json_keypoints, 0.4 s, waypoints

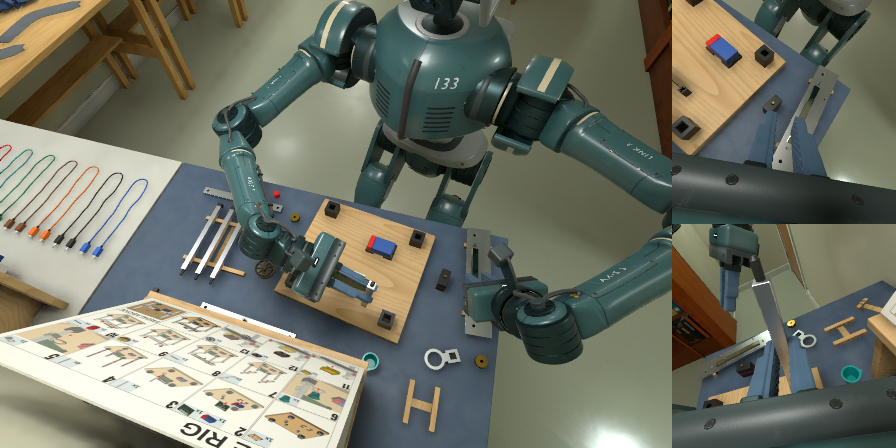R 502 119 200, -18 91 -37, 98 13 -14, 11. L 371 272 185, -50 -40 -77, -63 78 0, 17. Base. Camera 697 226 805, -40 -33 -86, -55 83 -6
{"right": {"points": [523.0, 9.7, 244.8, 486.1, 116.9, 202.5, 516.9, 121.1, 198.0]}, "left": {"points": [430.6, 320.8, 276.8, 359.2, 286.8, 184.7, 382.7, 257.9, 184.7]}, "base": [0.0, 0.0, 0.000]}

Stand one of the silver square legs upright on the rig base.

{"right": {"points": [498.9, 38.9, 220.2, 470.5, 151.4, 188.4, 490.3, 154.6, 188.2]}, "left": {"points": [430.6, 321.0, 277.1, 359.3, 287.0, 184.8, 382.8, 258.1, 184.8]}}
